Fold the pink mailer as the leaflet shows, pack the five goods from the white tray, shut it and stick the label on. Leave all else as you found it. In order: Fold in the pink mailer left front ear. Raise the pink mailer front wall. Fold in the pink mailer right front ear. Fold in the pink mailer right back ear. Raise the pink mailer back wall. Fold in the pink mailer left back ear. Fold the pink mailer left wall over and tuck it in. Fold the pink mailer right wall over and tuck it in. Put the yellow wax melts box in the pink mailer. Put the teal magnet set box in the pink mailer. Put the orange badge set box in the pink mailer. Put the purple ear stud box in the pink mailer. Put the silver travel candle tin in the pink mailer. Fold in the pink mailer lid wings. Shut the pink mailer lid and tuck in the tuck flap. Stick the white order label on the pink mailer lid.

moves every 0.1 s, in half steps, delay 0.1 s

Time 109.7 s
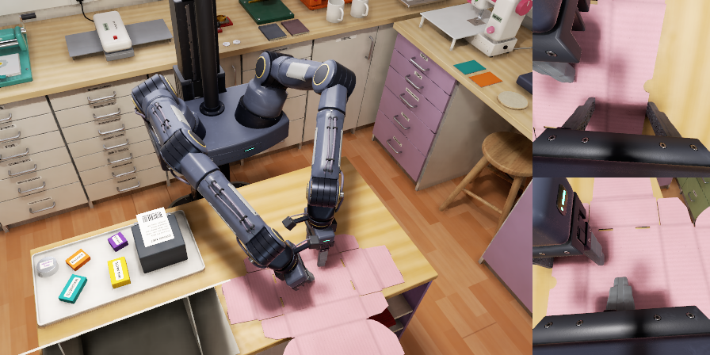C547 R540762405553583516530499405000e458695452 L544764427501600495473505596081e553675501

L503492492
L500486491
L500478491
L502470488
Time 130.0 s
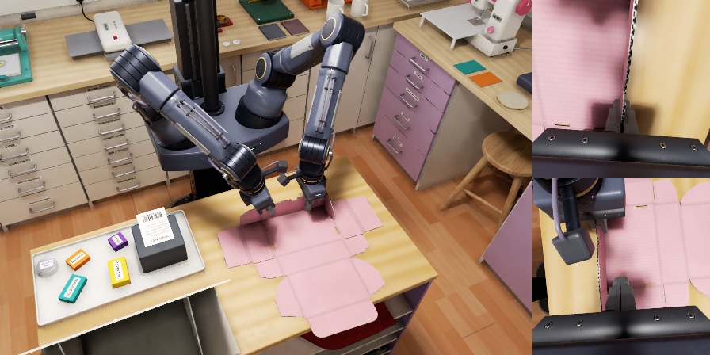C547 R512744448536593512534499406000e433649471 L540763468501600498467502594002e557652523

R434498574495494519500 L480504585503490501500
R434498574495492518500 L478504586503492501500
R436496574493492518500 L484510564503494501500
R436496574493492518500 L491520530e507506497
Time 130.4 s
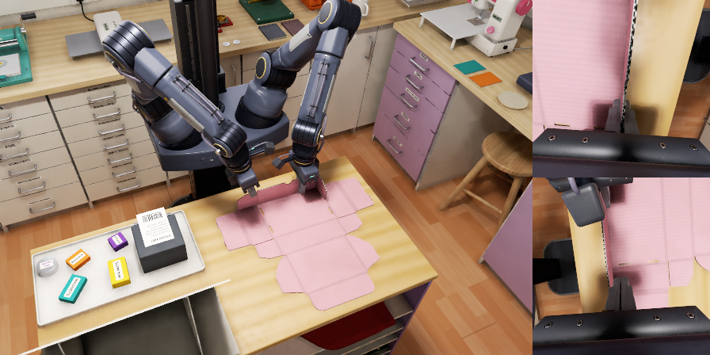C547 R499743463523597509538500407000e428640482 L536763485501600498461502592002e555645531

R453498553496494515500 L498522510e511514486
R478500525499498507500
hold
hold
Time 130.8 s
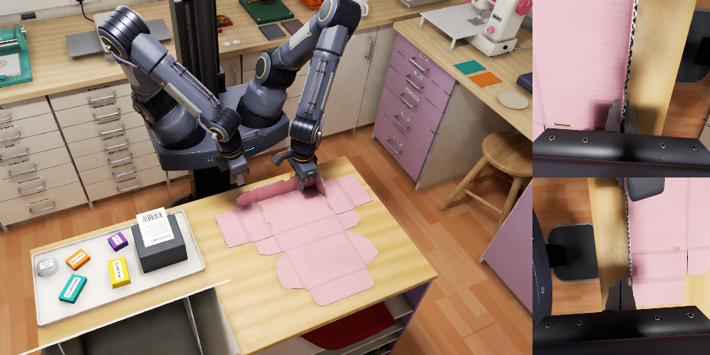C547 R491743472515599507541500409000e426636489 L536763486501600498460502592003e556645533

hold
hold
R502536499
R501568493500502500500
R503566477
